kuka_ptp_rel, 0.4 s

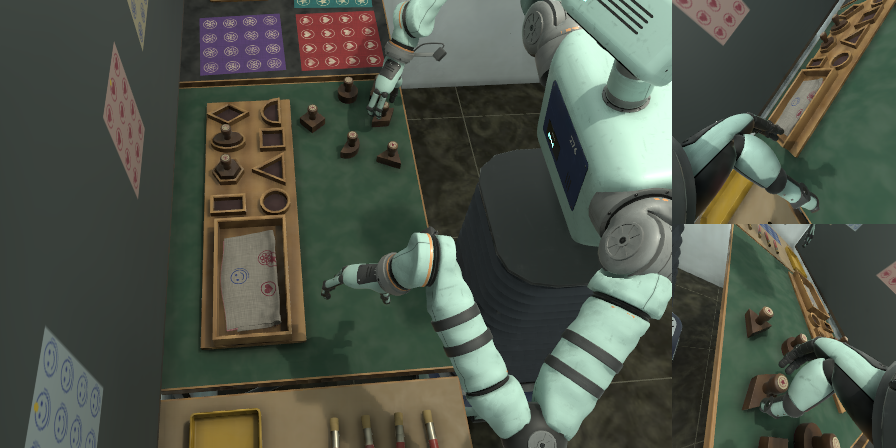R joints 21 108 -48 130 101 -18 -17, 350 -332 51, 0 0 -100, 67 74 -1, 46, tips 12 10 104, 18 69 105, 3 69 105. L joints 45 52 -28 129 79 -110 81, 473 173 137, 0 1 -100, -97 26 0, 81, tips 13 10 103, 18 -89 104, 3 -90 106. Torso joints 207. Base. Camera 581 623 1095, -7 -53 -85, -100 9 3

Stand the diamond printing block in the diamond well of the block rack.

R: GRIP(31.2)
R: SET_thumb({thumb_x 0.3, thumb_y 9.1, thumb_z 0.6})
R: SET_index({index_x 0.0, index_y -8.6, index_z -0.1})
R: SET_middle({middle_x 0.0, middle_y -8.8, middle_z 0.3})
